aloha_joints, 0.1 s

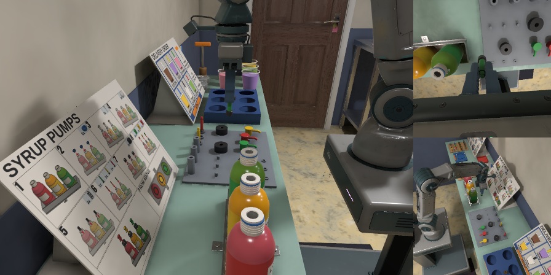R joints 18 11 37 103 -6 67 22, 482 137 1050, 0 0 -100, -1 -100 0, 9. Torso joints 455. Camera 471 777 1265, 9 -89 -45, -100 -10 0
[0.310, 0.200, 0.654, 1.805, -0.111, 1.172, 0.384, 0.08, 0.455]

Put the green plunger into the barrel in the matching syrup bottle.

[0.217, 0.179, 0.687, 1.780, -0.098, 1.214, 0.501, 0.00, 0.455]
